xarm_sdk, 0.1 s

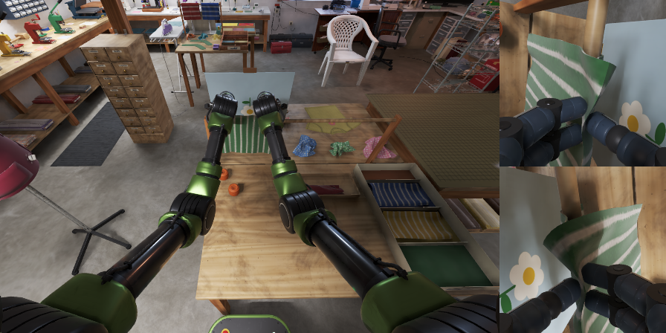R 869 -64 371, 52 -3 -85, -85 4 -52, 0, tips 0 -9 143, 12 7 145, -12 7 145. L 866 92 373, 52 3 -85, 85 5 52, 0, tips 0 11 143, 12 -5 145, -12 -5 145. Base. Head 0 48. Camera 116 0 881, 67 0 -75, 0 -100 0
right.set_servo_cartesian([868.7, -63.9, 371.0, -148.5, 0.0, -92.8])
right.set_gripper_position(0)
right.move_thumb(0.0, -9.5, 143.5)
right.move_index(11.5, 7.5, 145.1)
right.move_middle(-11.5, 7.5, 145.2)
left.set_servo_cartesian([866.4, 91.9, 372.6, 148.5, -0.1, 93.2])
left.set_gripper_position(0)
left.move_thumb(0.0, 10.9, 143.4)
left.move_index(11.5, -5.4, 145.2)
left.move_middle(-11.5, -5.2, 145.3)
base.move(0.0, 0.0, 0.0)
head.move(-0.1, 47.9)

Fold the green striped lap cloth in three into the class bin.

right.set_servo_cartesian([849.8, -63.7, 384.8, -150.5, -0.1, -92.8])
right.move_thumb(0.0, -7.8, 143.0)
right.move_index(11.5, 6.8, 145.0)
right.move_middle(-11.5, 6.2, 144.5)
left.set_servo_cartesian([847.5, 92.9, 385.4, 150.5, -0.2, 93.2])
left.move_thumb(0.0, 9.0, 142.6)
left.move_index(11.5, -3.8, 144.5)
left.move_middle(-11.5, -4.4, 144.7)
base.move(0.0, 0.1, 0.0)
head.move(-0.3, 48.0)
